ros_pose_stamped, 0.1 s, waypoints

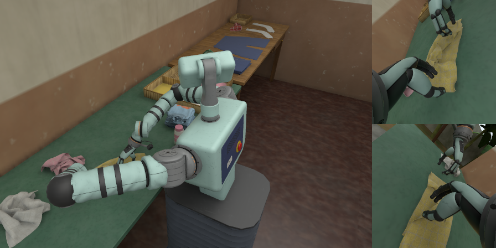R 423 47 65, 0 0 -100, 48 88 0, 35, tips 13 16 104, 18 63 105, 3 63 106. L 479 222 67, 0 0 -100, -51 86 0, 35, tips 13 -15 104, 18 -63 105, 3 -63 105. Base. Camera -245 737 1016, 37 -71 -60, -88 -47 2
right_pose: {position: {x: 0.4226, y: 0.0472, z: 0.0649}, orientation: {x: -0.248, y: -0.969, z: 0.001, w: 0.001}}
right_gripper: {position: 0.0348}
right_thumb: {thumb_x: 0.0128, thumb_y: 0.0155, thumb_z: 0.1044}
right_index: {index_x: 0.0183, index_y: 0.0627, index_z: 0.1053}
right_middle: {middle_x: 0.0031, middle_y: 0.0631, middle_z: 0.1056}
left_pose: {position: {x: 0.4794, y: 0.2220, z: 0.0671}, orientation: {x: 0.262, y: -0.965, z: 0.001, w: 0.001}}
left_gripper: {position: 0.0354}
left_thumb: {thumb_x: 0.0127, thumb_y: -0.0150, thumb_z: 0.1042}
left_index: {index_x: 0.0176, index_y: -0.0630, index_z: 0.1047}
left_middle: {middle_x: 0.0035, middle_y: -0.0629, middle_z: 0.1049}
base: {forward: 0.0000, left: 0.0000, turn_left: 0.000}

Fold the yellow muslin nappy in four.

right_pose: {position: {x: 0.4243, y: 0.0534, z: 0.0584}, orientation: {x: -0.218, y: -0.976, z: -0.003, w: 0.000}}
right_gripper: {position: 0.0350}
right_thumb: {thumb_x: 0.0130, thumb_y: 0.0153, thumb_z: 0.1045}
right_index: {index_x: 0.0182, index_y: 0.0628, index_z: 0.1053}
right_middle: {middle_x: 0.0031, middle_y: 0.0632, middle_z: 0.1055}
left_pose: {position: {x: 0.4806, y: 0.2231, z: 0.0604}, orientation: {x: 0.275, y: -0.961, z: 0.001, w: 0.001}}
left_gripper: {position: 0.0359}
left_thumb: {thumb_x: 0.0132, thumb_y: -0.0137, thumb_z: 0.1043}
left_index: {index_x: 0.0176, index_y: -0.0635, index_z: 0.1047}
left_middle: {middle_x: 0.0035, middle_y: -0.0626, middle_z: 0.1046}
base: {forward: 0.0000, left: 0.0006, turn_left: 0.000}
